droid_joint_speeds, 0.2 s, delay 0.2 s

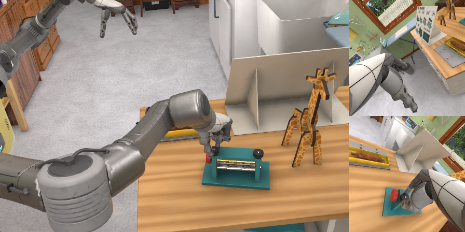R joints 85 60 -83 106 76 -43 29, 703 -125 113, 2 2 -100, 73 68 3, 11, tips 16 32 134, 17 70 136, 7 48 68, -11 46 60. L joints 15 82 22 129 82 -96 40, 490 464 266, 0 0 -100, -100 0 0, 104, tips 9 10 133, 25 -112 135, 6 -113 135, -11 -113 131. Torso joints 642. Camera 510 -903 758, 10 83 -55, 98 -17 -8

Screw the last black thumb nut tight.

[-0.04, -0.20, 0.05, 0.15, -0.70, -1.00, 1.76, 1.00, 0.000, 0.000, 0.000, 0.000, 0.000, 0.000, 0.000, 0.000, 0.000, 0.000, 0.000, 0.000, 0.00, 0.00, 0.00, 0.00, 0.00, 0.00, 0.00, 0.00, 0.000, 0.000, 0.000, 0.000, 0.000, 0.000, 0.000, 0.000, 0.000, 0.000, 0.000, 0.000, 0.000]
